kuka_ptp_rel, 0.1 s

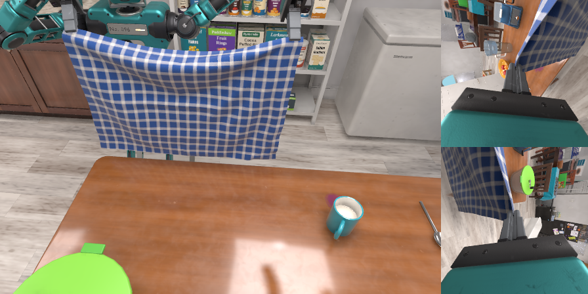R joints 101 16 -47 113 64 -114 154, 422 -22 464, 75 24 -61, 59 16 79, 2. L joints 24 130 -20 84 138 -51 73, 421 580 464, 79 7 -61, -61 -4 -79, 2. Torso joints 133. Camera 1163 449 761, -72 -6 -69, -9 100 1

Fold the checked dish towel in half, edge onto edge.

R: GRIP(0.1)
L: GRIP(0.0)
